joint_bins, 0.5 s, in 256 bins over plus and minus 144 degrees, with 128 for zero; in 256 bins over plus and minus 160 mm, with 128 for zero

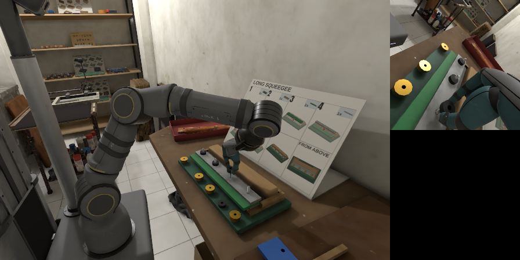R joints -16 25 -50 83 49 106 -128, 432 -49 934, 0 2 -100, -10 99 2, 9, tips 13 23 104, 13 51 105, 6 38 53. Torso joints 387. Base. Camera 204 -505 1280, 25 88 -40, 96 -29 -5

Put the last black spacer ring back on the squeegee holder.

128 128 128 129 128 127 127 0 128 128 128 128 128 128 128 128 128 128 128 128 128
